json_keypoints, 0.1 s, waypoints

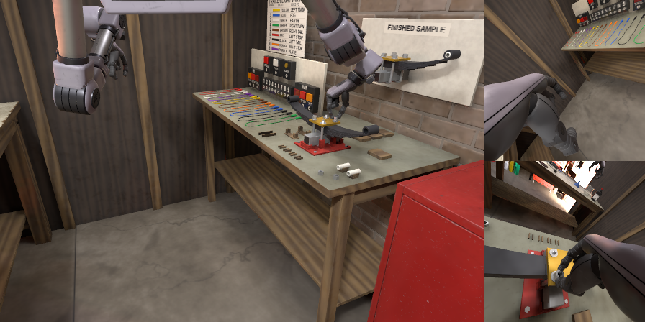R 441 -509 992, -1 0 -100, 12 99 0, 4, tips 15 33 124, 21 58 125, 5 45 62, -12 43 55, -28 40 51. L 441 299 1143, 0 0 -100, -100 1 0, 38, tips 15 -10 115, 24 -82 117, 5 -43 74, -11 -40 66, -27 -38 59. Base. Camera -770 -140 1353, 91 -1 -41, -1 -100 -1
{"right": {"points": [442.4, -509.0, 1112.0, 440.0, -520.8, 992.0, 442.8, -497.0, 992.0], "thumb": [14.6, 32.6, 124.4], "index": [21.4, 58.0, 125.3], "middle": [5.0, 45.2, 62.5], "ring": [-11.8, 42.5, 55.2], "little": [-27.8, 40.2, 51.2]}, "left": {"points": [440.9, 299.4, 1263.3, 412.1, 299.6, 1143.2, 469.9, 299.2, 1143.3], "thumb": [15.5, -10.0, 114.9], "index": [24.0, -82.4, 116.7], "middle": [5.0, -43.3, 73.9], "ring": [-11.3, -40.1, 65.8], "little": [-27.1, -37.9, 59.0]}, "base": [0.0, 0.0, 0.000]}

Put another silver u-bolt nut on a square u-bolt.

{"right": {"points": [443.3, -508.1, 1111.2, 439.6, -518.0, 991.3, 444.2, -498.5, 991.2], "thumb": [18.1, 47.7, 119.9], "index": [20.4, 43.4, 119.6], "middle": [5.0, 44.8, 62.7], "ring": [-11.6, 42.6, 55.2], "little": [-27.6, 40.3, 51.2]}, "left": {"points": [441.0, 299.9, 1263.0, 412.3, 300.2, 1143.0, 469.9, 299.8, 1143.0], "thumb": [14.6, -10.3, 115.4], "index": [23.7, -82.4, 116.7], "middle": [5.0, -43.1, 74.0], "ring": [-11.4, -40.0, 65.9], "little": [-27.4, -37.8, 58.8]}, "base": [0.2, 0.7, 0.000]}
